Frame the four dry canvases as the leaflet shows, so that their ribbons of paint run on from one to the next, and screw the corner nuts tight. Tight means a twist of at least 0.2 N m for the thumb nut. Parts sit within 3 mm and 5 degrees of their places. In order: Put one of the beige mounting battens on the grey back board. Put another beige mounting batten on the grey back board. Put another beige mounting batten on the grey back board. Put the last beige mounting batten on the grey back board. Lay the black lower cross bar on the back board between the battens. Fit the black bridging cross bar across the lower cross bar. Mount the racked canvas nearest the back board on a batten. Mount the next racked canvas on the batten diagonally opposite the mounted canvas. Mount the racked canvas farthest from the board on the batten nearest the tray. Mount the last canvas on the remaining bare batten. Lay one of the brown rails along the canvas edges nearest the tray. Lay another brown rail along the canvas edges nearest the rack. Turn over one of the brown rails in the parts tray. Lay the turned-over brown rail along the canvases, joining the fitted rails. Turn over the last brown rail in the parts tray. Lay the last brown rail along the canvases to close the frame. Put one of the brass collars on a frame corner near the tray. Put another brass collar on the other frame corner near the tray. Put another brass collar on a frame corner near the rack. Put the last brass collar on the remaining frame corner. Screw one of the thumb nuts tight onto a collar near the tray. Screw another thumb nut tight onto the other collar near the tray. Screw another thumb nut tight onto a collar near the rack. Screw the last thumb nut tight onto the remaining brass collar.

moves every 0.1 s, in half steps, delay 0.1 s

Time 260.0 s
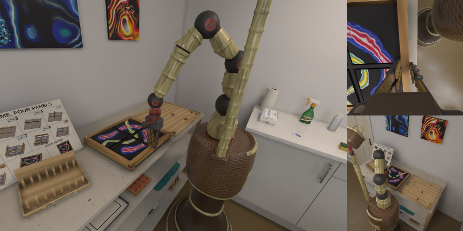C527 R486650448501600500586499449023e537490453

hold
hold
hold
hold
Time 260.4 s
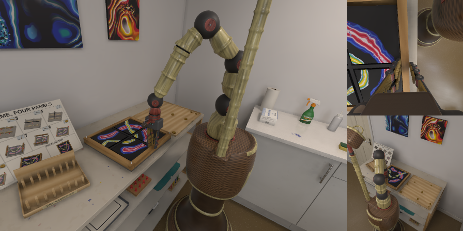C527 R486650448501600500586499449029e537490453

R503494501
R503476508
R499458520
R494460554
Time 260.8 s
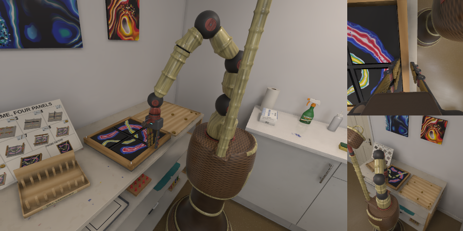C527 R486649448501600500586499449032e538489453

R489476586
R485490608
R482496612
R485500612
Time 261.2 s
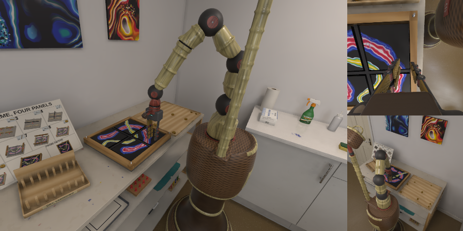C527 R484644462501600499586499449032e541487460

R484498611
R487496611
R485496612
R485498612
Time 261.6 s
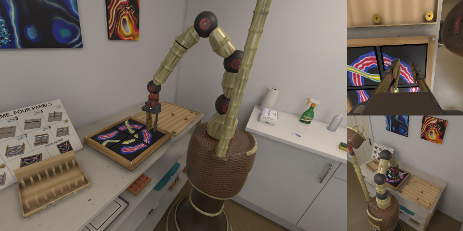C527 R480644484501600498586498449032e538488470

R485498612
R484498611
R484498611502500503500
R485498612
